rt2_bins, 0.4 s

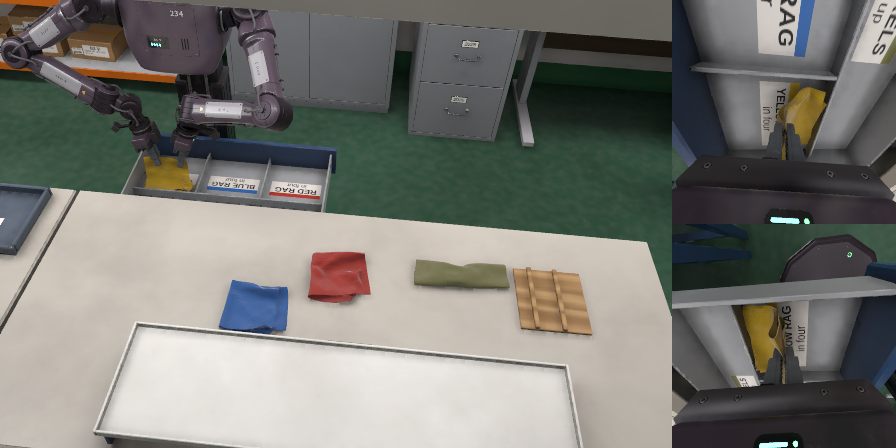R 177 -98 759, 9 28 -96, -100 0 -9, 5. L 176 -20 759, 10 -27 -96, 100 0 10, 5. Base. Camera 1710 594 2130, -69 -4 -72, -9 100 3

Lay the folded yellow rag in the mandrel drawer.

0 110 128 114 129 140 128 255 110 128 113 126 141 128 255 128 128 128
